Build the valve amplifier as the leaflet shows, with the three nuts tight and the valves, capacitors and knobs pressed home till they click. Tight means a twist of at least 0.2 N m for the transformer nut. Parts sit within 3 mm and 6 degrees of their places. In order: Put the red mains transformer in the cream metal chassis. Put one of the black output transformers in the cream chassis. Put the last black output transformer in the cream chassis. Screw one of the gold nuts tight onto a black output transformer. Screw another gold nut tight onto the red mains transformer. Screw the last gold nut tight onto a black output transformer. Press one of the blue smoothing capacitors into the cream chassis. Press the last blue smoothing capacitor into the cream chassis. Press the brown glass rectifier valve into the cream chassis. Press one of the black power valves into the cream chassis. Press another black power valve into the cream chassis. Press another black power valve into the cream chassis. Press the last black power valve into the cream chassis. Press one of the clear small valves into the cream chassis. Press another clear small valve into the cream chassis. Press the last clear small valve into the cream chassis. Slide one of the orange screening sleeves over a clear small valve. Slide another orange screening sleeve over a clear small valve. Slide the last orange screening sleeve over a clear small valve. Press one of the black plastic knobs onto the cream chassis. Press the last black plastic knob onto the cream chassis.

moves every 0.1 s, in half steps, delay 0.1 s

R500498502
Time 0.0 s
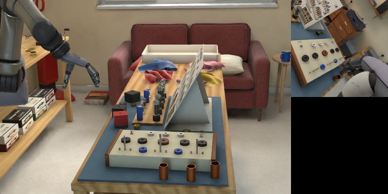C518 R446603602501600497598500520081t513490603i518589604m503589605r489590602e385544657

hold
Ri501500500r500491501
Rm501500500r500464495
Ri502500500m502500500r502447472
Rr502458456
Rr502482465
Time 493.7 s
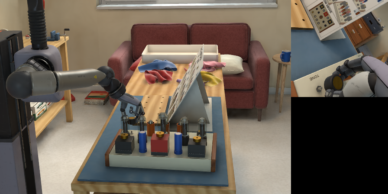C518 R484652644497600498597503524024t512522604i520558605m505558605r492536546e399600598

hold
hold
Ri499493499
hold
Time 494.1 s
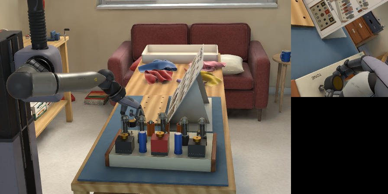C518 R484654645498600498597503523024t512521604i520558605m505558605r492536546e399600598

hold
hold
R501498504
hold
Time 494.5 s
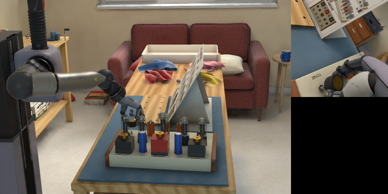C518 R484654645498600498597503523024t512521604i520558605m505558605r492536546e399600598

hold
hold
R496508501502500499500
R494516500506500498500
R494524500
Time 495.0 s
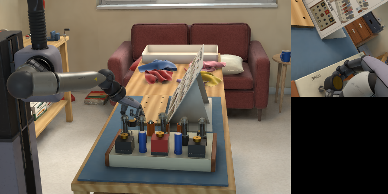C518 R484654645498600498597503523024t512521604i520558605m505558605r492536546e399600598

R496522501
hold
R501506502
hold
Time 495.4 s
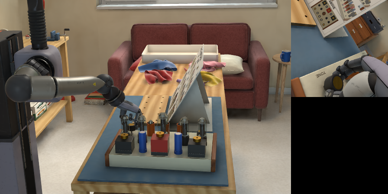C518 R483658645498600500597501523024t512521604i520558605m505558605r492536546e398602598

hold
hold
R499504503
R499508503
R499512503
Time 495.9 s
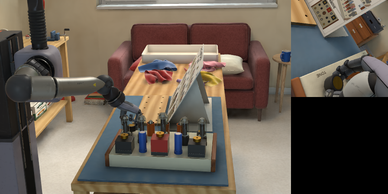C518 R483658645498600500597502523024t512521604i520558605m505558605r492536546e398602598

R499512503
hold
hold
hold
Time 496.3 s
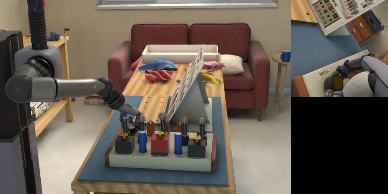C518 R483660645498600500597502523024t512521604i520558605m505558605r492536546e398603598

R499506503t501516496i498491498m500493498
R499514503t502518494i498490497m500492497
R499520503
R499520503t502520494m500491497
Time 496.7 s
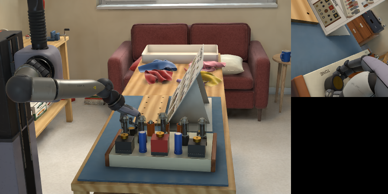C518 R483661645499600500597501523024t512522604i520558605m505558605r492536546e399603598

R499520503t503524492i499488497m500489497
Rt504530488i498485496m500486495
Rt505532487
Rt504531487i498485495
Rt504529488
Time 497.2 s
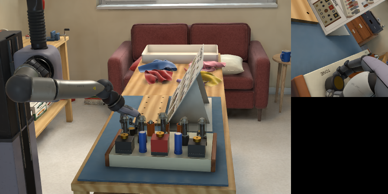C518 R483662645500600500597500523023t511522603i519557605m505557604r492536546e399603598

R498516501t504525491i499487496m500488496
R498508501t504523492i499489497m500489496
R498500501t503521493i499490497m500490497
R498498501t503520494m500491497
Rt502518495i499491498
Rt502517495m500492497
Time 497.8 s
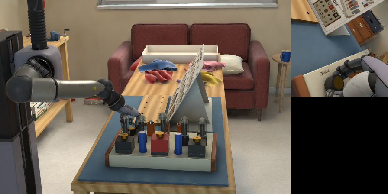C518 R483662645499600500597501523023t512522604i520558605m505558604r492536546e398603598

Rm500492498
hold
Rt501513497i499493498m500494498
Rt500504499i500497499m500498499
R499502503t500499500i500501500m500501500
Rt500498500i500502500m500502500
Rt500497500i500503500m500503500
Rt500496500i500504500m500504500
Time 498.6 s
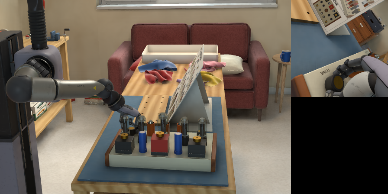C518 R483662645498600500597501523028t512520604i520560605m505560605r492536546e398603598

Rt500492500i500507500m500508500r500499504
Ri499505500m500505500r500497505
Rr500498506
Rr500499505
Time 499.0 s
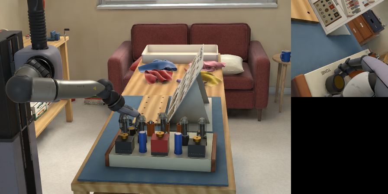C518 R483662645498600500597502523042t512513604i520567605m505567605r492534551e399603598

hold
Rr500500502
R500494500
R498474501r500500501
R499448503
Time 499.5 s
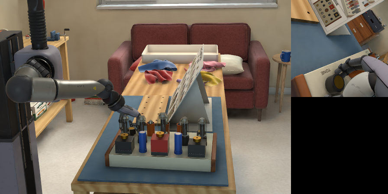C518 R483662645498600500597502523043t512512604i520567605m505567605r492534555e398603598

R501418502
R503396501497500499500
R503380503
R504374507497500499500e504468505
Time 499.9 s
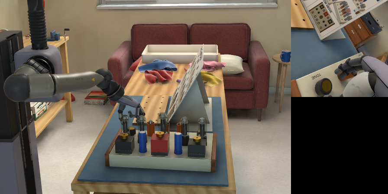C518 R483650644499600500597501523043t512512604i520567605m505567605r492534555e397601598

R497374511497500499500
R489378518497500499500
R473396532
R460416545497500499500
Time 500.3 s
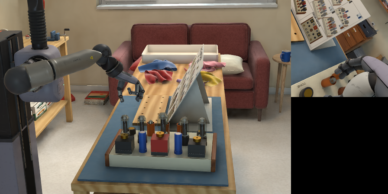C518 R483629646500600499597501523043t512512604i520567605m505567605r492534555e398595599

R452448552497500499500e497488503
R455470549e498496501
R469490533
hold
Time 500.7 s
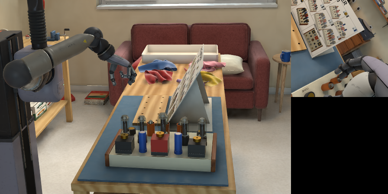C518 R475617653501600497597500523043t512512604i520567605m505567605r492534555e397592600

hold
hold
hold
R501498502
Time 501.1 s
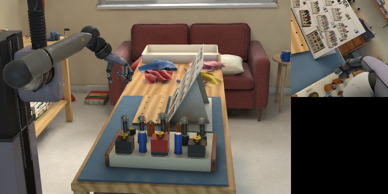C518 R473617655501600497597500523043t512512604i520567605m505567605r492534555e397592600

hold
hold
hold
hold
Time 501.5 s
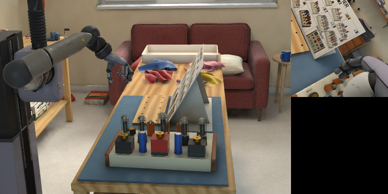C518 R473617655500600497597500523043t512512604i520567605m505567605r492534555e397591600

hold
hold
hold
hold
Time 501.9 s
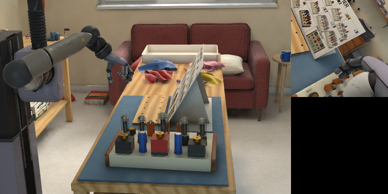C518 R473617655500600497597500523043t512512604i520567605m505567605r492534555e397591600

done
